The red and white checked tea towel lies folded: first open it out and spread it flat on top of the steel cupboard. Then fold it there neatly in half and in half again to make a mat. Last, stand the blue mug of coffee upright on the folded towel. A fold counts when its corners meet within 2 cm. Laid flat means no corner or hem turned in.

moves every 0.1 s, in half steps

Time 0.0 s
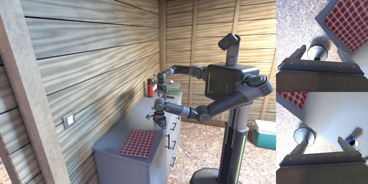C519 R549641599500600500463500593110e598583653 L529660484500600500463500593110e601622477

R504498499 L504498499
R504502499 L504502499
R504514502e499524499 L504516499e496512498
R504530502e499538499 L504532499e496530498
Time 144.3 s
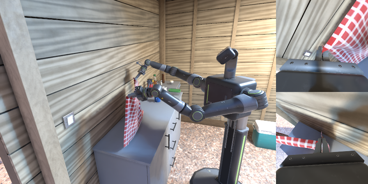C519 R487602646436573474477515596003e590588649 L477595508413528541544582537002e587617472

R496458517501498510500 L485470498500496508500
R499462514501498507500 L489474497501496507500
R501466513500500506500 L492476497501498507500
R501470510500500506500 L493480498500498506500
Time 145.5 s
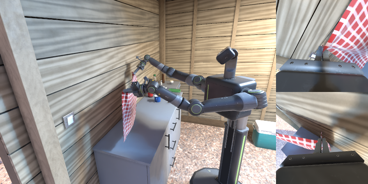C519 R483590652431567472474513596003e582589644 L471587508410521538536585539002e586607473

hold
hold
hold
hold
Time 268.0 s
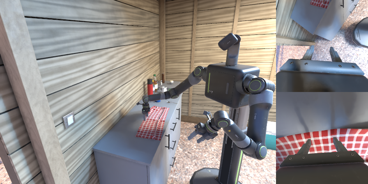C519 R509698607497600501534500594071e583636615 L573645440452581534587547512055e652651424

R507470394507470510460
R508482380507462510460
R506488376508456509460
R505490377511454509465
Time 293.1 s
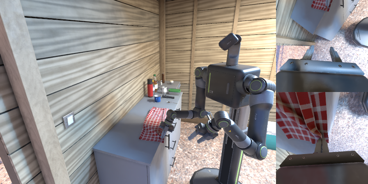C519 R538700525461591484590534474002e627663561 L573645440452581534587547512055e652651425

R500500503500500500540
R501498501499500501535
R501498501
R501500501500500500500
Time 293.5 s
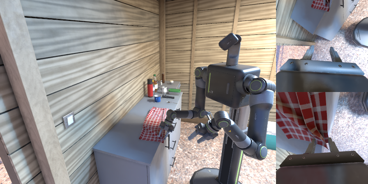C519 R538700525461591484590534474044e627663561 L573645440452581534587547512055e652651425

hold
R501498501
hold
hold
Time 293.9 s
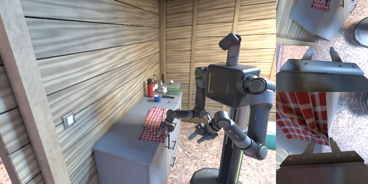C519 R538700525461591484590534474050e627663561 L573645440452581534587547512055e652651425

hold
hold
R506482500
R511450498
R493436501502500496500
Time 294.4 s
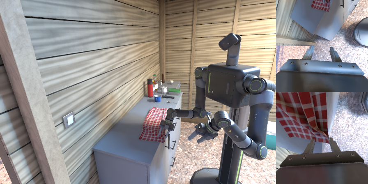C519 R539695525461591484590534474050e627663559 L573645440452581534587547512055e652651425

R454440509502500490500
R417460518502502485500
R395484524502504479500
R390496527502504479500
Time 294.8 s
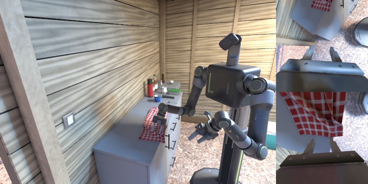C519 R523687527471595486593524474050e601658566 L573645440452581534587547512055e652651424

R394498526504502480500
R405498524502502482500
R420500519501502486500
R434500514502502490500
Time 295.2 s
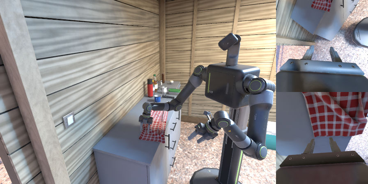C519 R501687532485598489595511472050e576644569 L573645440452581534587547512055e652651424

R447500513502500493500
R464500508
hold
hold
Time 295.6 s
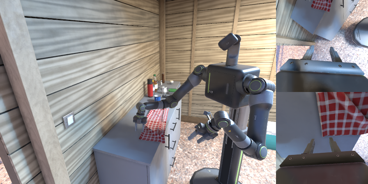C519 R492687534489599490596508472050e567637567 L573645440452581534587547512055e652651424

hold
hold
hold
R504500499
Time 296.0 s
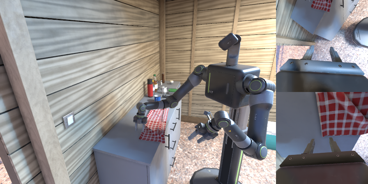C519 R493687534488599490596508472050e568637567 L573645440452581534587547512055e652651424

hold
hold
hold
R527508497499500499540
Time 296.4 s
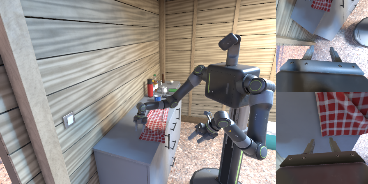C519 R493688534488599489596508472050e568637567 L573645440452581534587547512055e652651424

R553518493497500494540
R563522489497500494540
R560520489497500494540
R556528490497500494540
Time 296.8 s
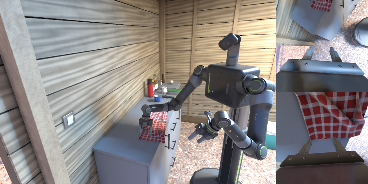C519 R507693531493599488596503472080e577645568 L573645440452581534587547512055e652651424

R547534492497500494537
R534536496
R520536498499500496500
R510532499
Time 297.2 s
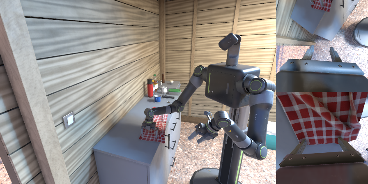C519 R513702530496599487596500472109e582649568 L573645440452581534587547512055e652651424

R504524499
R492512494494500503500
R481502485490502504500
R473500479487504504500
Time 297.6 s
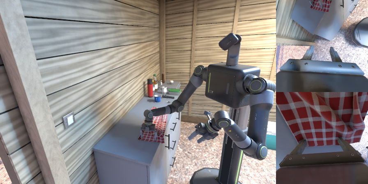C519 R510704528494598482596500471109e581648567 L573644440452581534587547512055e652651425

R467500476484504503500
R464500476483504505500
R464500476484504506500
R466500474484502506500
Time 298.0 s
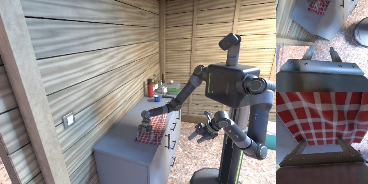C519 R502703522490595471595500468109e576644566 L573645440452581534587547512055e652651425

R466500474483502505500
R467500476483504505500
R471502477486504505500
R477502480488502505500
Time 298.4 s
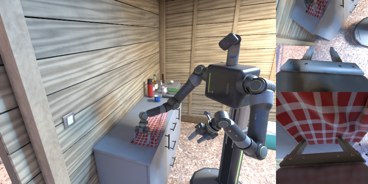C519 R495703517486591460594500466109e571639564 L573645440452581534587547512055e652651425

R482502486490502504500
R490502492
hold
hold
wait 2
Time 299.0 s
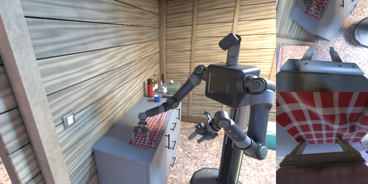C519 R492703515484589457594500465109e569637562 L573645440452581534587547512055e652651425

R513476520501496499490
R526452547503490497490
R540450577504484496460
R554460602506476495460
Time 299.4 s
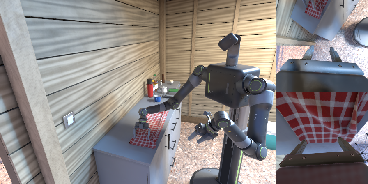C519 R497696524489590459596499472109e573642572 L573645440452581534587547512055e652651424

R561470615507468496460
R562478616507462496460
R562480616506460497460
R561480615504458499470
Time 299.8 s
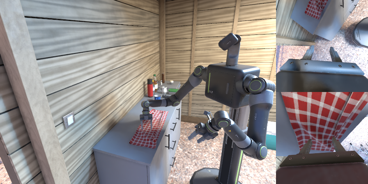C519 R510691550501593462600498498069e580644593 L573645440452581534587547512055e652651424

R562480616503454497500
R562478616501452499500
R562478616500452500500
R562480616499452499500
